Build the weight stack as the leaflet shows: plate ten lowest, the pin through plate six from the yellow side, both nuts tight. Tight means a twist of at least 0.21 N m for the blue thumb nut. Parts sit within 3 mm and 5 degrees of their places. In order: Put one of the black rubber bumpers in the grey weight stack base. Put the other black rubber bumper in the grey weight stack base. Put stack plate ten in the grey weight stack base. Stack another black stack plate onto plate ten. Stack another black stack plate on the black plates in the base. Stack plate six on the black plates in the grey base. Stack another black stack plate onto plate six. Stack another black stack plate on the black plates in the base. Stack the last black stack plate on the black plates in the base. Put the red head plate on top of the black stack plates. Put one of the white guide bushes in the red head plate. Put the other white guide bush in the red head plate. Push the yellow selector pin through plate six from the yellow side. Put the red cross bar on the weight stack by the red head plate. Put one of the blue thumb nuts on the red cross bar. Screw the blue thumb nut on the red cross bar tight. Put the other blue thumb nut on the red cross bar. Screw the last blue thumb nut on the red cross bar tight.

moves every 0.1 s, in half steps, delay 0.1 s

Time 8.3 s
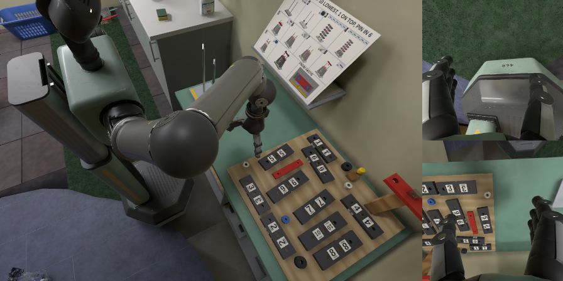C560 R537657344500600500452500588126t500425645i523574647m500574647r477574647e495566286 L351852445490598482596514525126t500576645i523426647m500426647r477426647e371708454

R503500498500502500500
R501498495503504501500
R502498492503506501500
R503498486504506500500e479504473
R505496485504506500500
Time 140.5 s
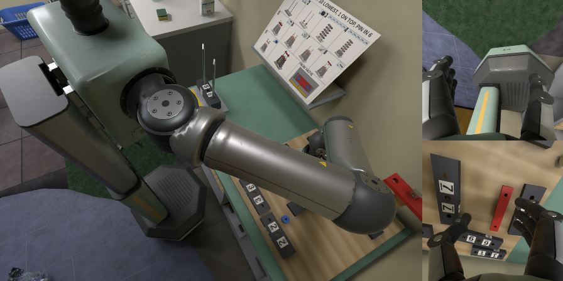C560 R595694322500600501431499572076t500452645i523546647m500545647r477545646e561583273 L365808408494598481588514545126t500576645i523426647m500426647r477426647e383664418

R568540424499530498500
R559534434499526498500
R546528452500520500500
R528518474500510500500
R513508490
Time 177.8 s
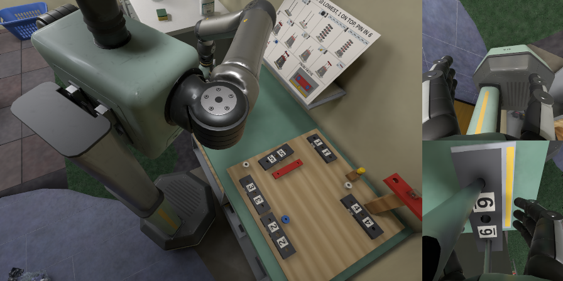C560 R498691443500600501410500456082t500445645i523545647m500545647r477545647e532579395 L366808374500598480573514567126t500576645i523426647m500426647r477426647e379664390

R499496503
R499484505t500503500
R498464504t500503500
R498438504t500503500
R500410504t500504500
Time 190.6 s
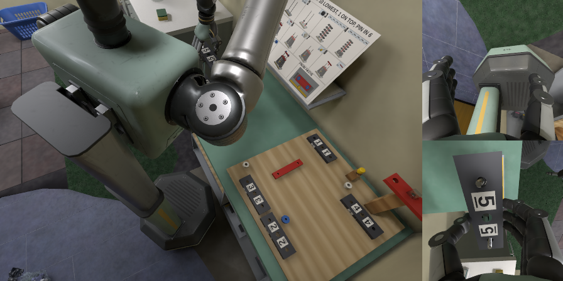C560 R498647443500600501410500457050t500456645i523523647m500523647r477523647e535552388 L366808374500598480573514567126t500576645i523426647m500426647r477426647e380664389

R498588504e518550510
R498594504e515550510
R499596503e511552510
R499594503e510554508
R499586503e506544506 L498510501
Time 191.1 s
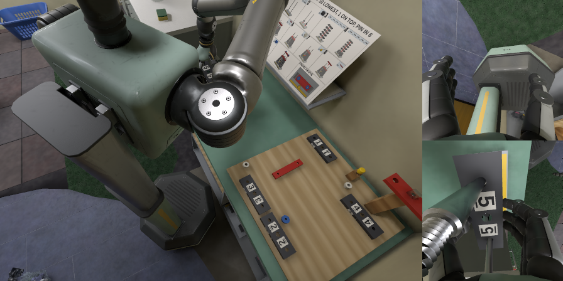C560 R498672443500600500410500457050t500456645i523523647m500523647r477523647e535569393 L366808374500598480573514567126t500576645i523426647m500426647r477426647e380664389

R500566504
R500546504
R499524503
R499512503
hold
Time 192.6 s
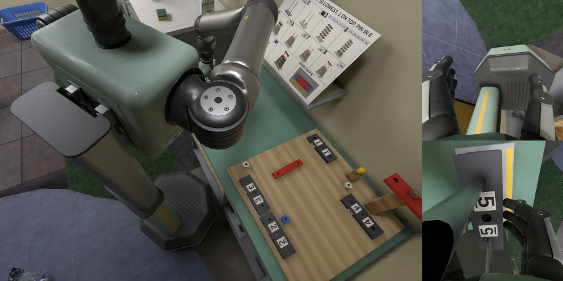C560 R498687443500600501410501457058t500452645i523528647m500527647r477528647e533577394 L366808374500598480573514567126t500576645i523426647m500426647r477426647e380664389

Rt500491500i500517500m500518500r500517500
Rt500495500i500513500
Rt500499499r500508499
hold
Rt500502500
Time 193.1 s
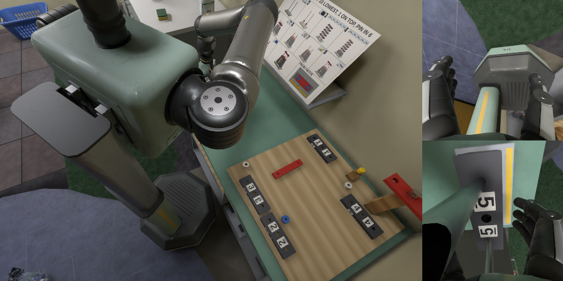C560 R498687443500600501410501457082t500445645i523545647m500545647r477545647e533577394 L366808374500598480573514567126t500576645i523426647m500426647r477426647e380664390

Rt500503500
R499500503t500503500
R498492504t500503500
R498470504t500503500
R498446504t500504500
R500420504t500504500
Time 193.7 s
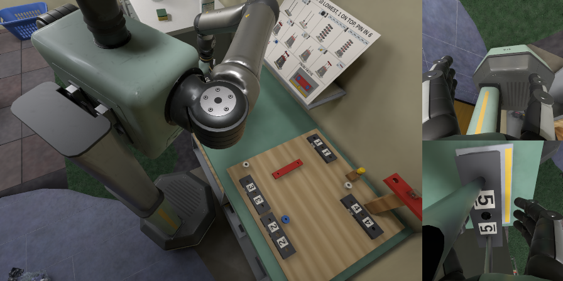C560 R498682443500600501410501457079t500449645i523545647m500545647r477546646e534572394 L366808374500598480573514567126t500576645i523426647m500426647r477426647e380664390

R500400504t500504500e525422476
R500384504e522412470
R499378503e520414467 L498510501
R500384500e518420464
R506398494
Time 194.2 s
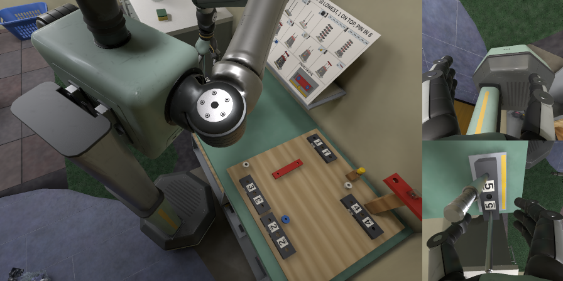C560 R498652443500600501410501457075t500452645i523545647m500545647r477546646e536552388 L366808374500598480573514567126t500576645i523426647m500426647r477426647e380664389

R522434475
R538472454
R556510434
R566536420
R571548416
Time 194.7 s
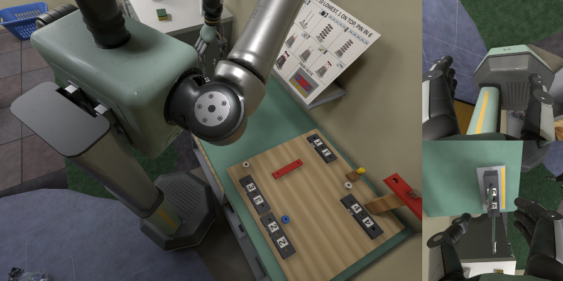C560 R508641431500600501410501457075t500453645i523545647m500545647r477546646e551546377 L366808374500598480573514567126t500576645i523426647m500426647r477426647e380664390

R572548417e594510423
R574548418e588510417 L497510502
R576548421e582518416
R579552426e579522410
R583554429e575524404
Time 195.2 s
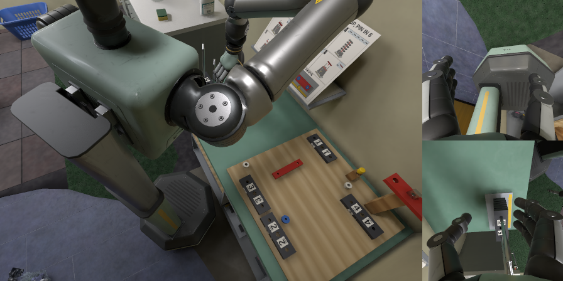C560 R528654408500600501410500457075t500453645i523545647m500545647r477546646e572551359 L365808374500598480573514567126t500576645i523426647m500426647r477426647e379664390

R585552435500498500500
R588552440
R593554444
R596554447e551550390
R597550448499500498500e544558387
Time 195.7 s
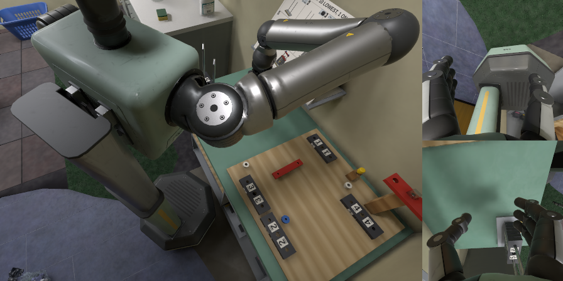C560 R552668390500600501410500456075t500453645i523545647m500545647r477546646e587562336 L366808374500598480573514567126t500576645i523426647m500426647r477426647e380664390

R595546448e534558386
R594542443e525554382
R593538437e515548381
R593536430
R590534425
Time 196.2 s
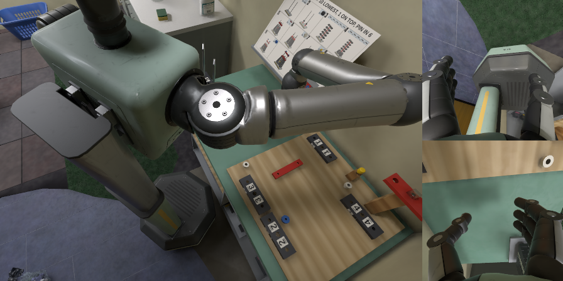C560 R578679373499600500410500456075t500453645i523545647m500545647r477546646e592575310 L366808374500598480573514567126t500576645i523426647m500426647r477426647e380664390

R586532422e491534391
R585530421499500498500e485532397
R585528416
R585528412
R581526409
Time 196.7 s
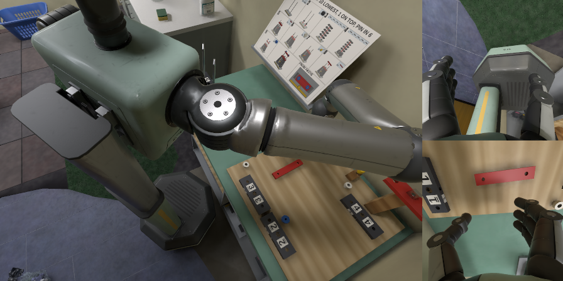C560 R602687350500600500410500456075t500453645i523545647m500545647r477546646e589582287 L366808374500598480573514567126t500576645i523426647m500426647r477426647e379664390

R576526410
R578526409
R579524406499498498500
R576522405
R573524405
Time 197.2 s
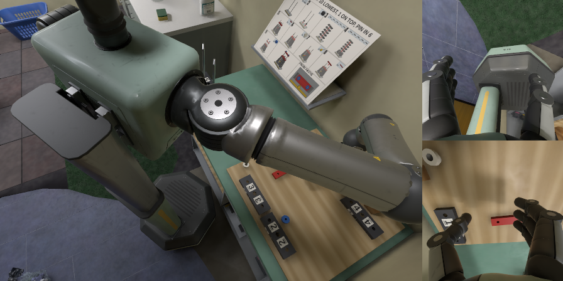C560 R623694324500600500411500455075t500453645i523545647m500545647r477546646e584585275 L366808374500598480573514567126t500576645i523426647m500426647r477426647e379664390

R572524406
R576524401
R572522403
R567520406
R556518422
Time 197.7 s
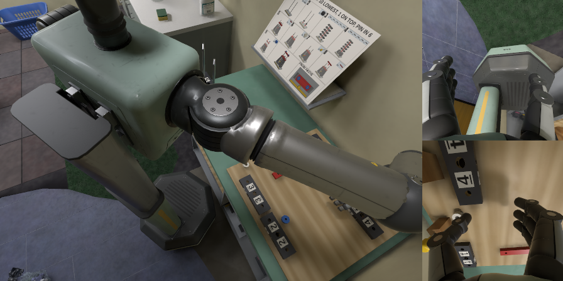C560 R644700297500600500411500455075t500453645i523545647m500545647r477546646e585587276 L366808374500598480573514567126t500576645i523426647m500426647r477426647e379664390

R543514439
R525508464
R510504485500500500500
L497514502
hold
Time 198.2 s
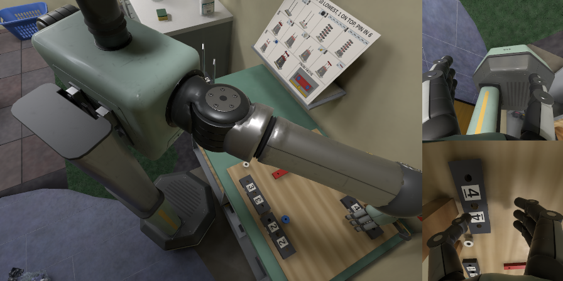C560 R653702285500600501411500454075t500453645i523545647m500545647r477546646e587589281 L366808374500598480573514567126t500576645i523426647m500426647r477426647e380664390

L498512501
hold
hold
R494502501496500505500
R493508500493500511500
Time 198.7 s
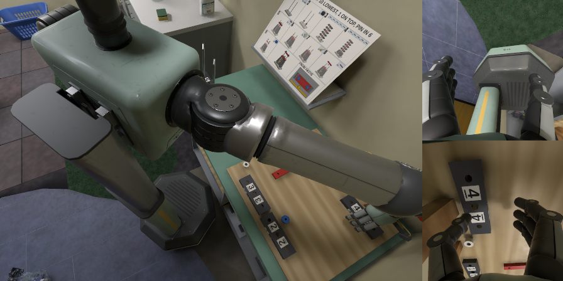C560 R652702285500600500411500454075t500453645i523545647m500545647r477546646e587590282 L366808374500598480573514567126t500576645i523426647m500426647r477426647e380664390

R487516498489500521500
R486522497487502524500
R493522500488502519500
R491522505492498514500e481608577
R487518506495498508500e478580534
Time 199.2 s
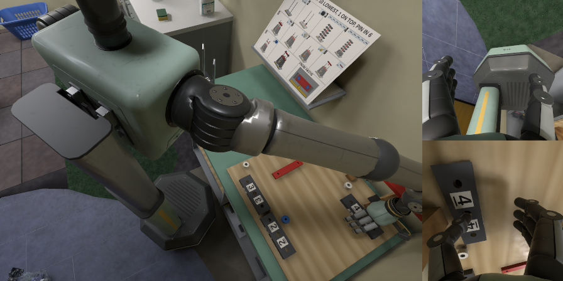C560 R652707284483598491413480456075t500453645i523545647m500545647r477546646e589608307 L366808374500598480573514567126t500576645i523426647m500426647r477426647e380664390

R486514504
R487508501
R485504502
R480504498
R471502494t500502501
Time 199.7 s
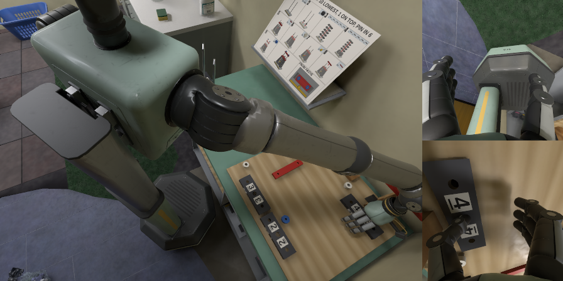C560 R651709284481598489413478455076t500451644i523545647m500545647r477546646e587611308 L365808374500598480573514567126t500576645i523426647m500426647r477426647e380664389

R462500488t500504501
R458498485
R462496488t500511501
R470496492t500514501
Rt500515501
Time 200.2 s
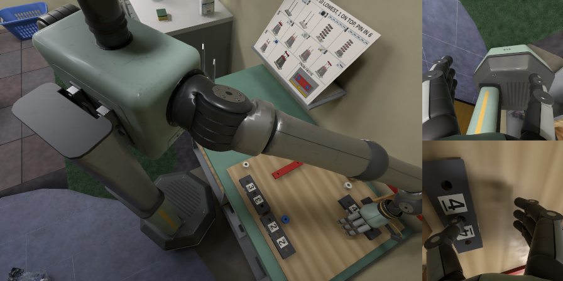C560 R646710281481598490413478455082t500446645i523545647m500545647r477546646e589604300 L366808374500598480573514567126t500576645i523426647m500426647r477426647e380664389

R488496500t500514500
R492492502t500513500
R495486503t500512499
R499474505501502497500t500511499e498508508
R501466506504502491500
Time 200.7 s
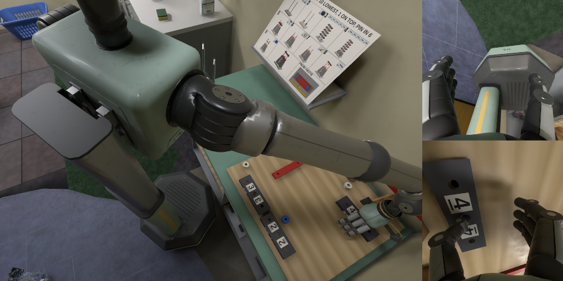C560 R647709282480597489414478455073t500454645i523545647m500545647r477546646e589604302 L366808374500598480573514567126t500576645i523426647m500426647r477426647e380664389

R508472509509500483500t500505500 L497514502
R517476513512500477500t500495500
R524480516512500477500t500492500
R522484517509500480500
R515492517504500488500
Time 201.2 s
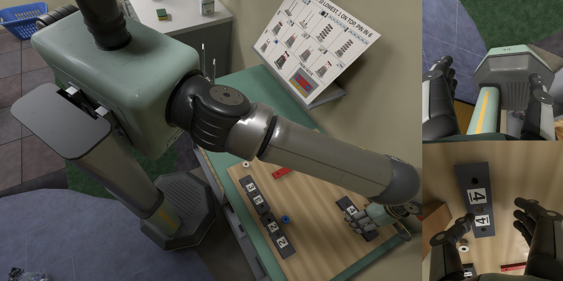C560 R653702284497600498411496454071t500456645i523545647m500545647r477546646e587592283 L366808374500598480573514567126t500576645i523426647m500426647r477426647e380664389

R506496510
R501498506
hold
hold
hold
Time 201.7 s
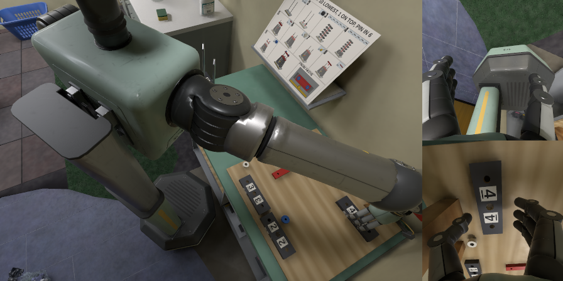C560 R655701286500600499411500454074t500454645i523545647m500545647r477546646e587592283 L366808374500598480573514567126t500576645i523426647m500426647r477426647e380664389

hold
hold
R494498501
hold
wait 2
R493508504
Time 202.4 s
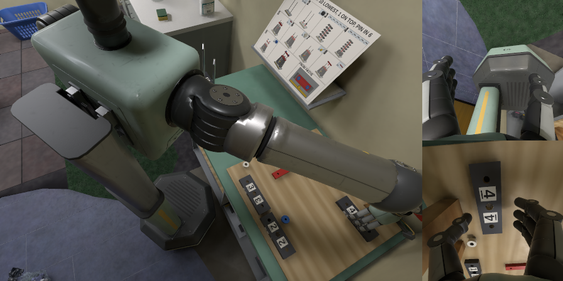C560 R655701285500600499411500454074t500454645i523545647m500545647r477546646e587592283 L366808374500598480573514567126t500576645i523426647m500426647r477426647e380664389

R491520505501500502500
R489534504
R489544504499500503500
R490544503
R492536502
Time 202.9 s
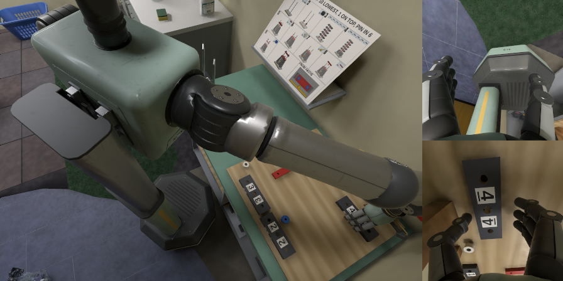C560 R654709286498600499411498454074t500454645i523545647m500545647r477546646e588598288 L366808374500598480573514567126t500576645i523426647m500426647r477426647e380664389

R494522501
R492512502
R492506502
hold
hold
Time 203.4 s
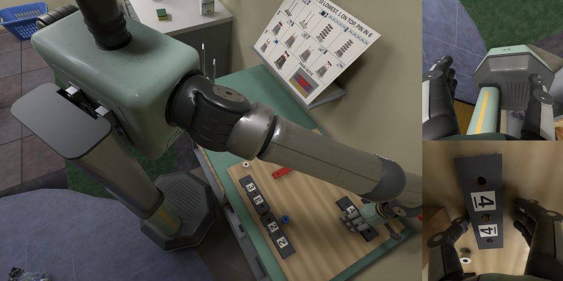C560 R654713286499600499411498454074t500453645i523545647m500545647r477546646e588600290 L365808374500598480573514567126t500576645i523426647m500426647r477426647e380664389

Ri500499499m500499499r500498500
Ri500495499m500496499r500495500
Ri500495500m500495500
Ri500495500m500495500r500495500
Ri500495500m500495500r500495500
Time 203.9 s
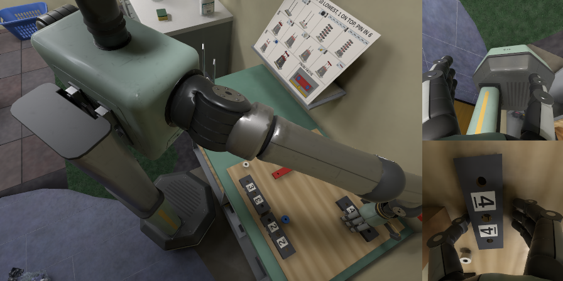C560 R654713286499600499411499454071t500452644i523541646m500541646r477541646e588600289 L366808374500598480573514567126t500576645i523426647m500426647r477426647e380664389

Ri500495500m500495500r500495500
Ri500495500m500495500r500495500
Ri500495500m500495500r500495500
Ri500495500m500495500r500495500
Rm500495500r500495500
Ri500495500m500495500r500495500
Ri500495500m500495500r500495500
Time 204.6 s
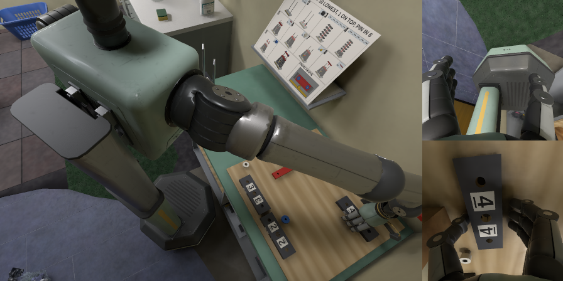C560 R654713286499600499411498454065t500452644i523535646m500534647r477533647e588600290 L366808374500598480573514567126t500576645i523426647m500426647r477426647e380664389

Ri500495500m500495500r500495500
Ri500495500m500495500r500495500
Ri500495500m500495500r500495500
Ri500495500m500495500r500495500
Ri500495500m500495500r500495500
Ri500495500m500495500r500495500
Ri500495500m500495500r500494500
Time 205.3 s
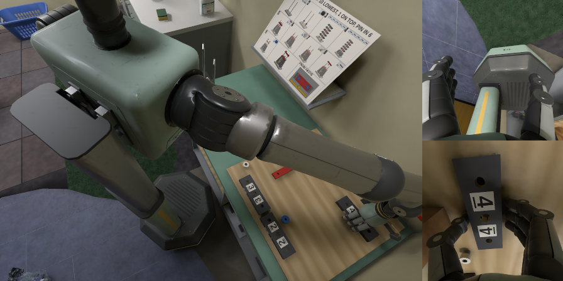C560 R654713285498600499411498454059t500452645i523528647m500528647r477529647e588600290 L365808374500598480573514567126t500576645i523426647m500426647r477426647e380664389

Ri500495500m500495500
Ri500495500m500495500
Ri500495500m500495500r500494499
Ri500495500m500495500
Ri500495500m500495500
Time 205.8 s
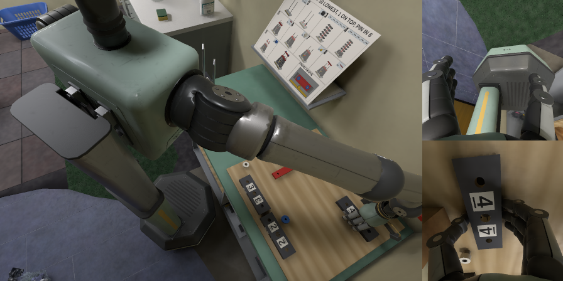C560 R654713285498600499411498454053t500452645i523523647m500522647r477526647e588600290 L365808374500598480573514567126t500576645i523426647m500426647r477426647e380664389

Ri500499500m500494500r500495500
Rr500495500
Rm500499499
Ri500498499m500498499r500500499
Rt500512500i500494498m500493498r500496499
Rt500522498i500489497m500488497r500491497
Rt500528496i500486496m500484495r500487496
Ri500486496r500487496
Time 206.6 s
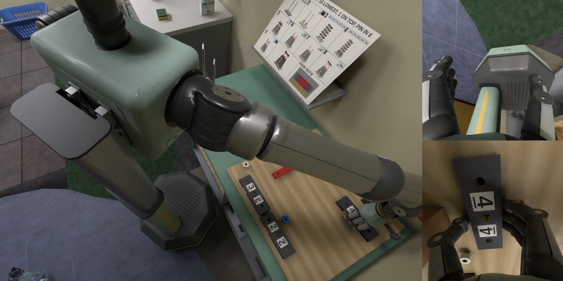C560 R654713285499600499411498454049t500454645i523521646m500521647r477522646e588600290 L365808374500598480573514567126t500576645i523426647m500426647r477426647e380664389

Rt500527496i500485496m500484495r500486496
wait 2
R496494505
R494484506
R490466515
R480450526
R461450552
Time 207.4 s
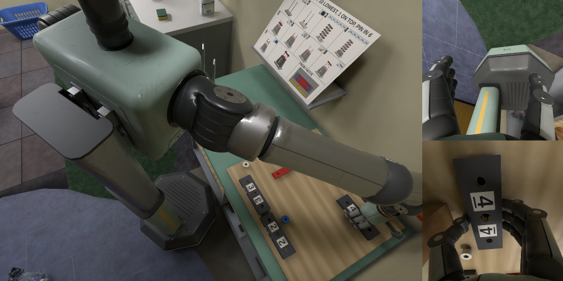C560 R653708288498600499411498454049t500454645i523521647m500521647r477522646e587595285 L366808374500598480573514567126t500576645i523426647m500426647r477426647e380664389

R445454575
R435460593
R431468595
R428472597
R426472598502502499500
